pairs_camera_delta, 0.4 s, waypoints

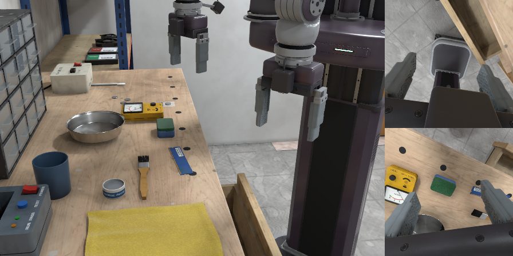R -11 -164 1030, 0 91 42, 66 31 -69, 90. L 176 -5 760, 0 91 41, -79 -26 56, 94. Camera 1343, 0 -91 -41

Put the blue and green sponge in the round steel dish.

R: position x=-18 y=+32 z=+9 rotation rx=-0.3 ry=+33.0 rz=+15.2 grip=-3 | L: position x=+0 y=+0 z=+0
